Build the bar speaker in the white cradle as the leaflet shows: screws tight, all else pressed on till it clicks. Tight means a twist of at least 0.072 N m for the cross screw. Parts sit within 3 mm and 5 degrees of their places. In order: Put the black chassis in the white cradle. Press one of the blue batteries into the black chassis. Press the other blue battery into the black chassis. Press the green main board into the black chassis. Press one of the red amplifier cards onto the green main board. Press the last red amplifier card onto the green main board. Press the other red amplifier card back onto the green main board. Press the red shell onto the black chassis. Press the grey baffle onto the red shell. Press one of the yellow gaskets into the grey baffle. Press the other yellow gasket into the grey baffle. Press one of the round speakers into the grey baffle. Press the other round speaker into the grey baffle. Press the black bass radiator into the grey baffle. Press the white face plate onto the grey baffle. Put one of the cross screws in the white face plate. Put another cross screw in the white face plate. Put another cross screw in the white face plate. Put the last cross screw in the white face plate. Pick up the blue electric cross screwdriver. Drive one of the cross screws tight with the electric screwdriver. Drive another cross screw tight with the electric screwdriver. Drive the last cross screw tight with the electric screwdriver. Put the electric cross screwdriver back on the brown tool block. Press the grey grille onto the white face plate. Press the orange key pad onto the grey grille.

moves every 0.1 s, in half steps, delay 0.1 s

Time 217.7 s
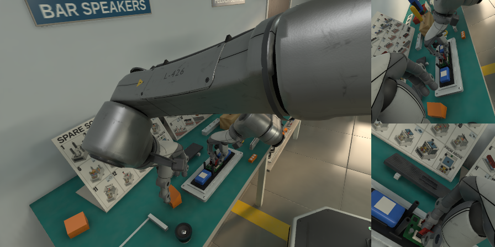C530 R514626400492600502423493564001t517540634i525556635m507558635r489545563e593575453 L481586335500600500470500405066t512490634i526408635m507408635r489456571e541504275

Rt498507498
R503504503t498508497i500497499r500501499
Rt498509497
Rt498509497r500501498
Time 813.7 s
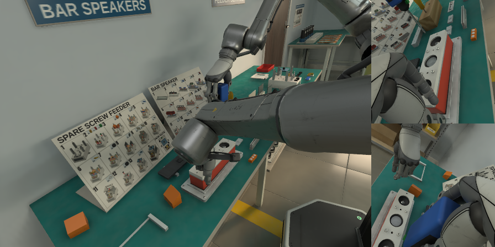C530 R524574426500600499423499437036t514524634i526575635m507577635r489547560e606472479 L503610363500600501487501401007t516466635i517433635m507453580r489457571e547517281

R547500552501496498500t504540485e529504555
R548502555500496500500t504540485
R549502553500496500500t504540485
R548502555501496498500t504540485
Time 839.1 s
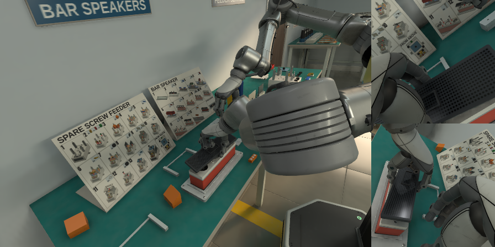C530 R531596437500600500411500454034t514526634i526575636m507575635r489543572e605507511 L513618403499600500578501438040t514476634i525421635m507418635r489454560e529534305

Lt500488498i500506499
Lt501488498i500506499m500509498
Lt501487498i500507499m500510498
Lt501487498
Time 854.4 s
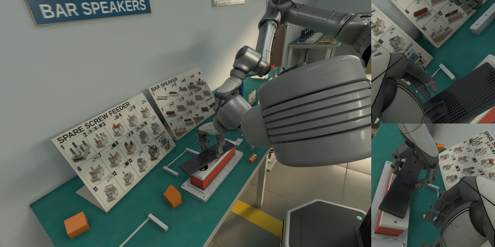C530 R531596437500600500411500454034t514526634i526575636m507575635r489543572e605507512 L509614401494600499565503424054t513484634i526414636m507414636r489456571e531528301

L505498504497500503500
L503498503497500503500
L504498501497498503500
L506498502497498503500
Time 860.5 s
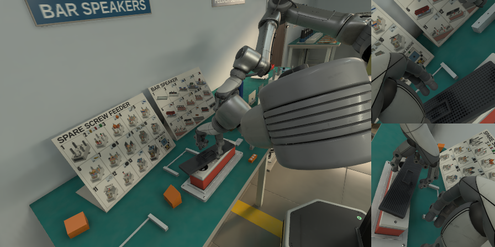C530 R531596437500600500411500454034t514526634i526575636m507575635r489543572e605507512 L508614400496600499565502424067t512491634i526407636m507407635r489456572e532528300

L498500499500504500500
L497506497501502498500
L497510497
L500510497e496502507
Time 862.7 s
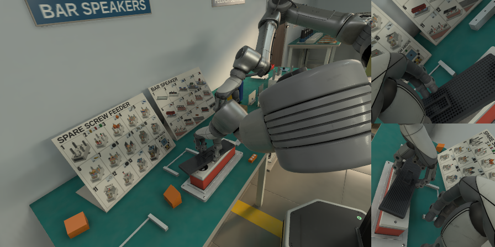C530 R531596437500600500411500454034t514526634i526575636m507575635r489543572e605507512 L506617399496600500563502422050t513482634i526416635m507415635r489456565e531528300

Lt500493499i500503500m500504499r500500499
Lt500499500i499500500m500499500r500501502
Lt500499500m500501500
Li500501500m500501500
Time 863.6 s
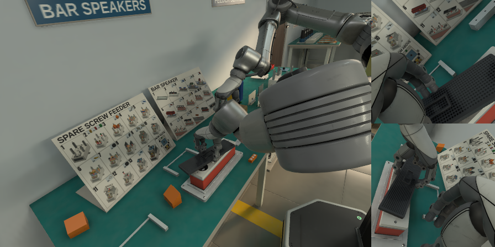C530 R531596437500600500411500454034t514526634i526575636m507575635r489543572e605507512 L506617399496600500563502422051t513482634i526415636m507414635r489456568e532528300

L502492501t500493499r500500497
L502490501t500494499i500503499m500503499r500499497
L503490500t500496499
L503490500t500496500i500502500m500502500r500499499
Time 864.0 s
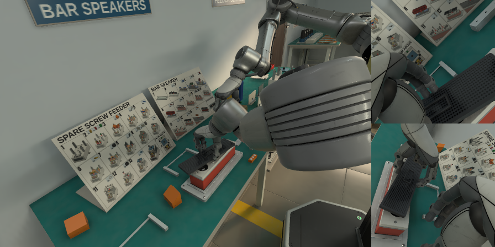C530 R531596437500600500411500454034t514526634i526575636m507575635r489543572e605507512 L506615399496600500563502422051t513483634i525415635m507415635r489455564e532527299

L503490500t500495500m500502500r500500501
L503492500t501493500i500503500m500503499
L504494501r500500499
Lt501494499r500500499
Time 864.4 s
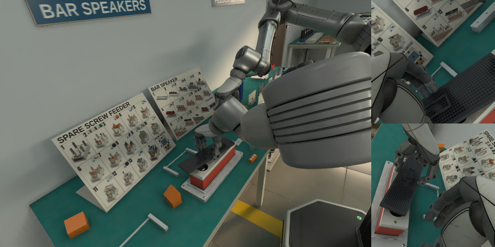C530 R531596437500600500411500454034t514526634i526575636m507575635r489543572e605507512 L506614399496600500563502422051t513482634i526415635m507415635r489455564e532527299

Lt501495500i500502500m500502500
Lt501496500r500500501
Lr500501502
hold
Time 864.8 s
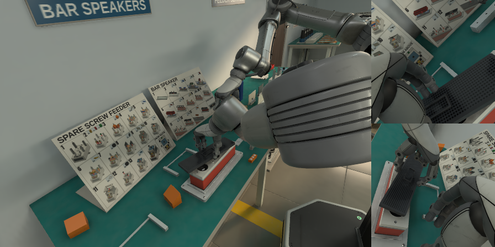C530 R531596437500600500411500454034t514526634i526575636m507575635r489543572e605507512 L506614399496600500563502422052t513483634i526415636m507414635r489455564e532527299

hold
L503498503500498500500t501496500r500500501
Lt501497500i499502500
L504498501500496500500r500500502
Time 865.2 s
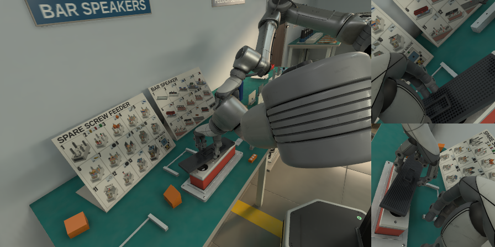C530 R531596437500600500411500454034t514526634i526575636m507575635r489543572e605507512 L506614400497600500563502423052t513483634i526415636m507415635r489456566e532527300

L507496501i500501500m500501500
L506496502500496500500
L506498502
L506498502500496500500
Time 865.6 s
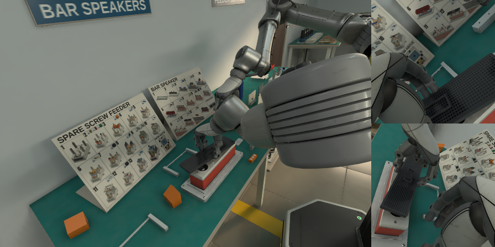C530 R531596437500600500411500454034t514526634i526575636m507575635r489543572e605507512 L507614400497600500565502424052t513483634i526415636m507414636r489456567e532527300

hold
L504498501500496500500
L507498501500496500500
L507498501500496500500
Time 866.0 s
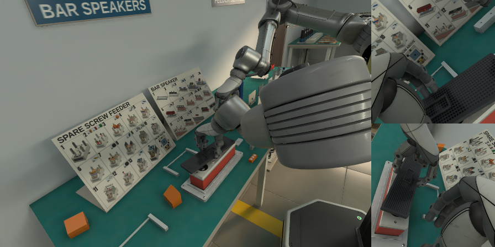C530 R531596437500600500411500454034t514526634i526575636m507575635r489543572e605507512 L508614400497600500568502426052t513483634i526415636m507414636r489456567e531528300

hold
L504498501500496500500
L506498502
L506498502500496500500
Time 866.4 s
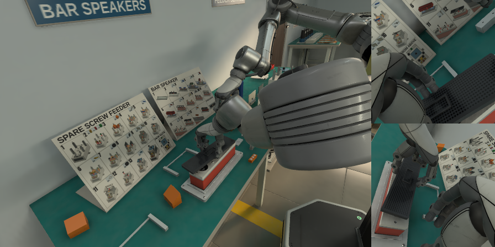C530 R531596437500600500411500454034t514526634i526575636m507575635r489543572e605507512 L508614400497600500569502428052t513483634i526415636m507414636r489456567e531528300

L506498502
L507498501500496500500
hold
L506498502500498500500
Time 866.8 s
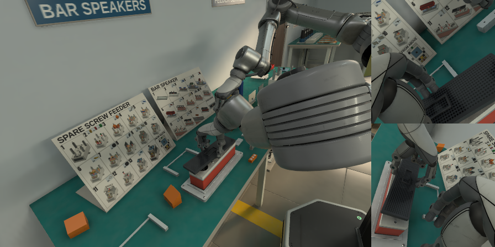C530 R531596437500600500411500454034t514526634i526575636m507575635r489543572e605507512 L509614400498600500571502430052t513483634i526415636m507414636r489456567e531529301

L505498504500496500500
L506498502500496500500
L506496502500496500500
L506496502
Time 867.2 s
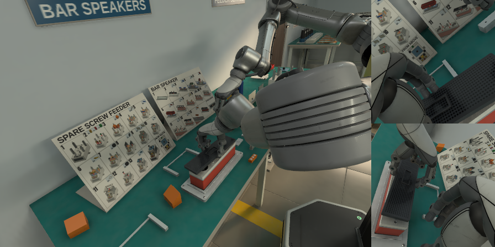C530 R531596437500600500411500454034t514526634i526575636m507575635r489543572e605507512 L510614401498600500573501432052t513483634i526415636m507414636r489456567e531529301

L506498502500496500500
L504498501500496500500
L504498501500496500500
L506498502
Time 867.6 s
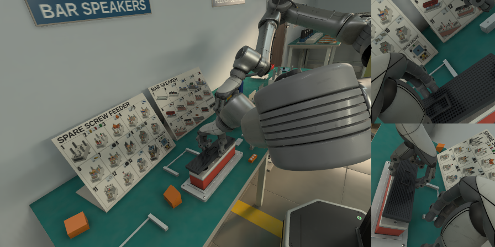C530 R531596437500600500411500454034t514526634i526575636m507575635r489543572e605507512 L510614401498600500575501434052t513483634i526415636m507414636r489456567e530529302

L509500502500496500500
L509500502
L507500501500496500500
L506500502
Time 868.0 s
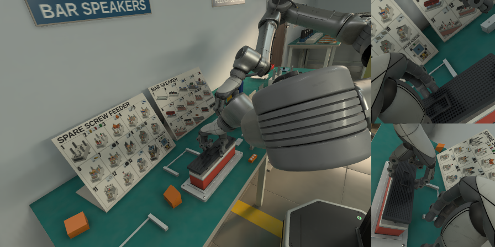C530 R531596437500600500411500454034t514526634i526575636m507575635r489543572e605507512 L511615401498600500577501436052t513483634i526415636m507414636r489456567e530530302

L506500502500498500500
L506498502499496502500
hold
L504498501
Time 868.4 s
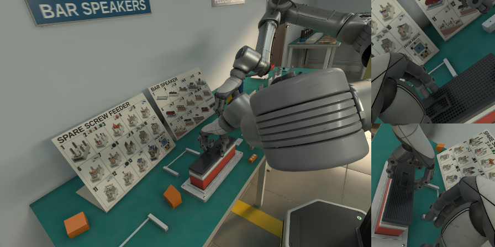C530 R531596437500600500411500454034t514526634i526575636m507575635r489543572e604507512 L512615402498600500578502438052t513483634i526415636m507414636r489456567e530531303

hold
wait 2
L502500501
hold
L502500501
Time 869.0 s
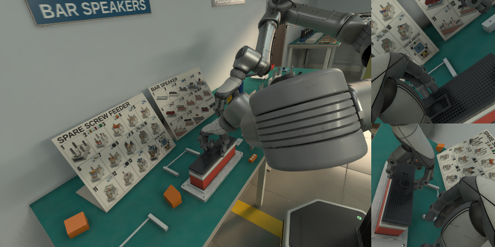C530 R531596437500600500411500454034t514526634i526575636m507575635r489543572e605507512 L512615402498600500578501438052t513483634i526415636m507414636r489456567e529531303

L503502500500500503500
L503502500
L503502503
L502502501
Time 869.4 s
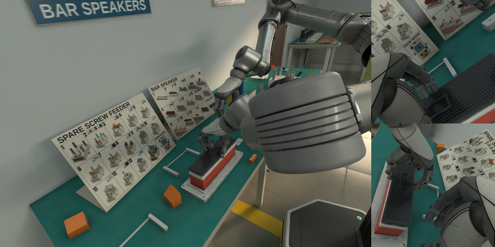C530 R531596437500600500411500454034t514526634i526575636m507575635r489543572e605507512 L512616402497600500578502438052t513483634i526415636m507414636r489456567e529532303

L503502500
L503502500
hold
hold
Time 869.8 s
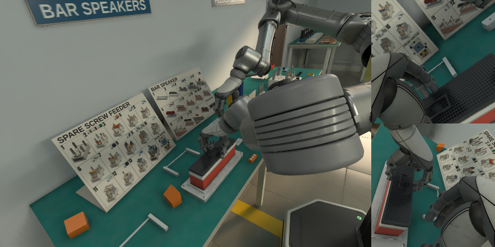C530 R531596437500600500411500454034t514526634i526575636m507575635r489543572e605507512 L512617402497600500578502438052t513483634i526415636m507414636r489456567e529533304

hold
L503498500t501498500i500501500
Lt500499500i500500501m500501500
Lt500501500i500499500m500499500
Lt500501500
Lt500501500i500499499m500498500
Lt500502500i500498500m500498500
Lt500502500i500498500m500498500
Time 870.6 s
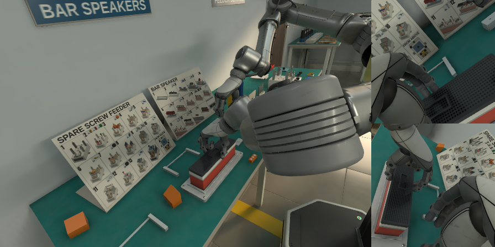C530 R531596437500600500411500454034t514526634i526575636m507575635r489543572e605507512 L512617402497600500578502438057t513486635i526412636m507412636r489456567e529533303

Lt500502500m500499500r500500501
Lt500503500i500498500m500498500r500501502
Lt499504500i500497500m500497500r500501503
Li500497500
hold
Lr500500501
hold
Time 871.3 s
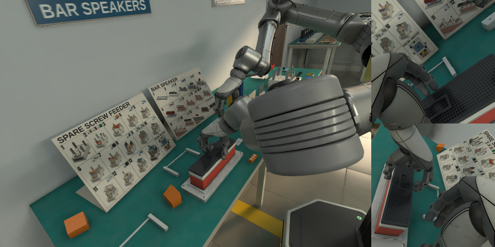C530 R531596437500600500411500454034t514526634i526575636m507575635r489543572e604507512 L512617402497600500578502438065t512490635i526409636m507409636r489457571e529533303

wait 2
L503494500
L503490500
L503486500
L502486501
L502486501e499486507
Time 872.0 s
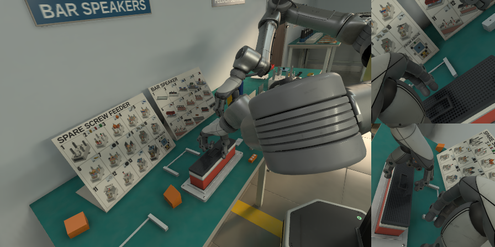C530 R531596437500600500411500454034t514526634i526575636m507575635r489543572e604507512 L512615401497600500578502438065t512490635i526409636m507409636r489457571e530531303

L502488501i500501500m499502500
L502490501500502497500t500497500i500504500m499504500
L500492500501504493500
hold
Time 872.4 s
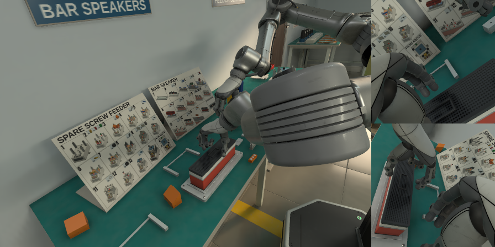C530 R531596437500600500411500454034t514526634i526575636m507575635r489543572e604507512 L512613402499600500577501436060t512488635i526412636m506412636r489457571e530528303

Lt500502500
Lt500496499i500503499m500504499r500500499
Lt500501500i500501500m500502500r500499500
Lt500497500i500504500m500504500r500500501
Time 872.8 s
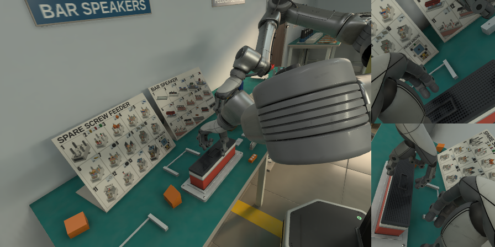C530 R531596437500600500411500454034t514526634i526575636m507575635r489543572e604507512 L512613402500600500577500436056t513486634i526414635m506414635r489457571e530528303

Lt501496500r500500501
Lt501496500
Lm500502500
Lt501487498i499507499m500507498r500500498
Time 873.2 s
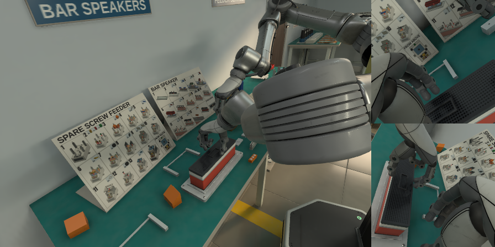C530 R531596437500600500411500454034t514526634i526575636m507575635r489543572e604507512 L512613402500600500577500436049t513483634i526417635m506418635r489457572e530528303

Lt500499500i500502500m500501500r500500499
Lt500498500i500503500m500502500
Lt500498500r500500501
Lt501485497i499507499m500507498r500500498
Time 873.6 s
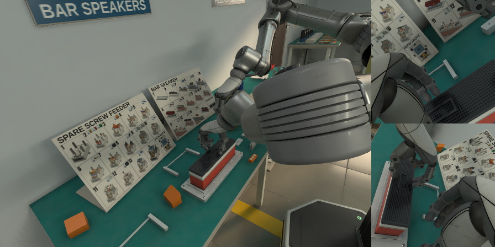C530 R531596437500600500411500454034t514526634i526575636m507575635r489543572e604507512 L512613401500600500577500436042t514479634i526421635m506421635r489457571e530528303

Lt500499500i500501500m500501500r500500501
Lr500500501
Lt499503501i501500500m500500501
L502500501t500498500i500501500m500501500
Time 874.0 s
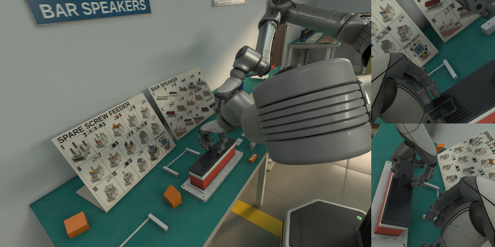C530 R531596437500600500411500454034t514526634i526575636m507575635r489543572e604507512 L512613402500600500577500436036t514475634i525423635m506423635r489457571e530528303

Lt501487497i499506499m500506498r500500498
Lt500499500i500501500m500502500r500500499
Lt500499501i500503501m500503501r500500501
Lt499501501i500500501m500500501r500500501
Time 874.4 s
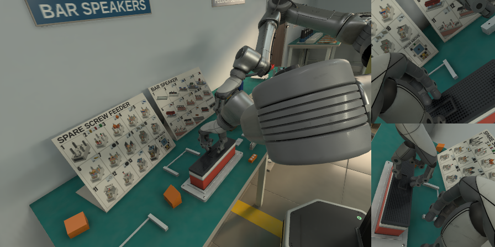C530 R531596437500600500411500454034t514526634i526575636m507575635r489543572e604507512 L512613402500600500577500436026t515469633i525426635m506427634r489457570e530528303

Lt501483495i499509498m500508497r500500498
Lt500500501i500502500m500501500r500500501
L503500500t500494498i500505499m500503499r500500499
L503502500t498509502i501497501m500497502r500500501
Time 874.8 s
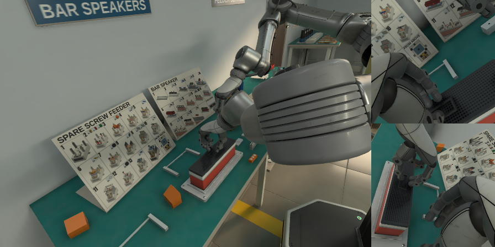C530 R531596437500600500411500454034t514526634i526575636m507575635r489543572e604507512 L512613402500600500577500436017t516464633i525431635m506431634r489457571e530529303

hold
hold
hold
L503500503
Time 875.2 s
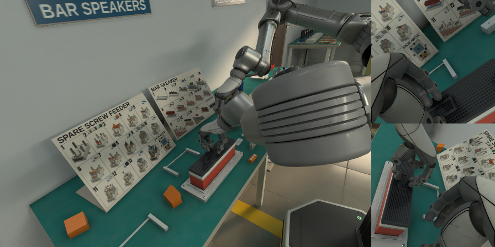C530 R531596437500600500411500454034t514526634i526575636m507575635r489543572e604507512 L512614401500600500577500436025t515470634i526429635m506429635r489457571e530529303

L502502501
L503502500
L503502500
hold
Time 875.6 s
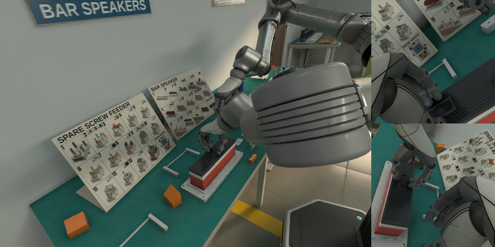C530 R531596437500600500411500454034t514526634i526575636m507575635r489543572e604507512 L512614402500600500577500436025t515470634i526429635m506429635r489457571e530529303

L502502501
L502504501t500500501
L503506500
hold
L504508501
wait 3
L503512500
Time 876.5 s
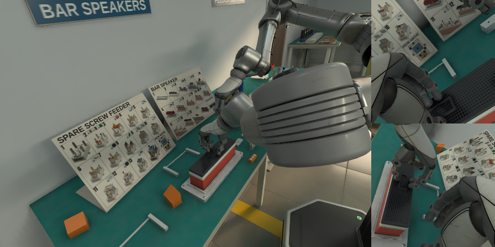C530 R531596437500600500411500454034t514526634i526575636m507575635r489543572e604507512 L512615402500600500577500436024t515470634i526429635m506429635r489457571e530529303

hold
L503514500
L503516500t500501500
L503518500
L503520500
L503522500
Lm501500500
hold
Li500499500
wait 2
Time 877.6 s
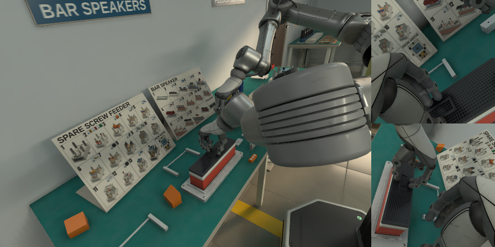C530 R531596437500600500411500454034t514526634i526575636m507575635r489543572e604508512 L511615402500600500577500436025t515470634i526430635m507429635r489457571e530530303

L503518500i500498501
L504514498t500499501
L504508498
L503504500
L503500500
L503496500
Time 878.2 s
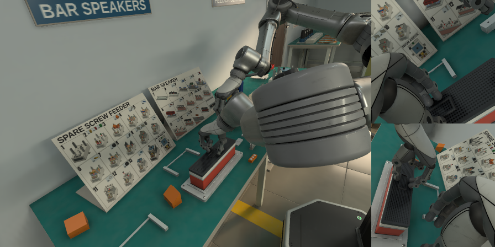C530 R531596437500600500411500454034t514526634i526575636m507575635r489543572e604507512 L512615402501600500577500436024t515469635i526428636m507429635r489457571e530530303

L503492500
L504490501t500501499i500501499
hold
Li500501500
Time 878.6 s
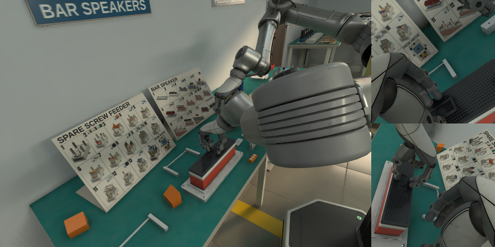C530 R531596437500600500411500454034t514526634i526575636m507575635r489543572e605507512 L512613402500600500577500436025t515470634i526429635m507429635r489457571e530529303

hold
hold
L503500500t499504500i500496500m499496500
L503502500502500501500t500502500i500498500m499498500
Lt499504500i500495500m500495500
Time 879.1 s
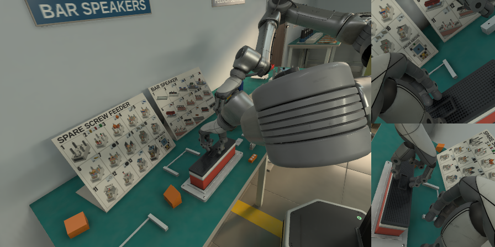C530 R531596437500600500411500454034t514526634i526575636m507575635r489543572e605507512 L512614402500600501577501436030t515473634i526426636m507426635r489457571e530530302

Lt499506500i500493500m500493500
Lt499507500i500493500m500493500
hold
hold
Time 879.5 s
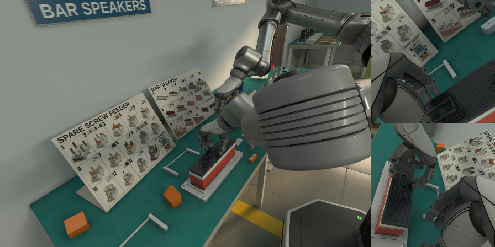C530 R531596437500600500411500454034t514526634i526575636m507575635r489543572e605507512 L512614402499600501577501436044t514479634i526419636m507419635r489457571e530530302

hold
Lt499504500i500496500m500496500
Lt499505500i500495500m500495500
hold
hold
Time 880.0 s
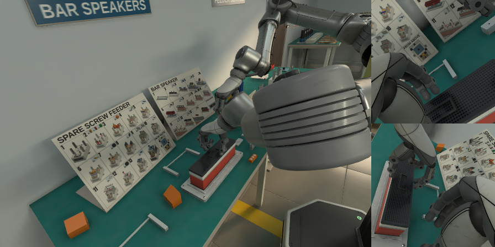C530 R531596437500600500411500454034t514526634i526575636m507575635r489543572e604507512 L512614402500600501577501436052t513484634i526415636m507415635r489457571e530530302

hold
Lt500501500i500499500m500499500
Lt499504500i500496500m500496500
Li500495500m500495500
hold
Lm500499500
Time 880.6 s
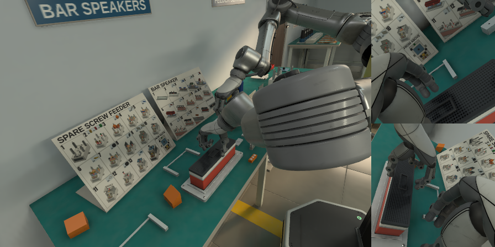C530 R531596437500600500411500454034t514526634i526575636m507575635r489543572e604507512 L512614402500600501577501436062t512488634i526410636m507410635r489457571e530530302

Lt500501500
Lt500502500i500499500m500499500
L502500501
L502502501
L503504500m500499500
L503508500
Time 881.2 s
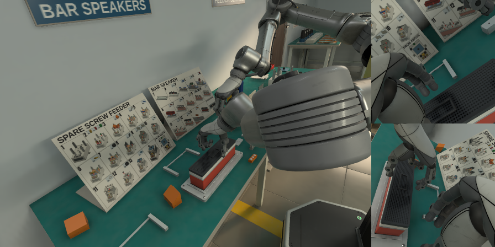C530 R531596437500600500411500454034t514526634i526575636m507575635r489543572e605507512 L512615402500600501577501436065t512490634i526408636m507408635r489457571e530530302

L503510500
L504510501
L503508503
L502504501
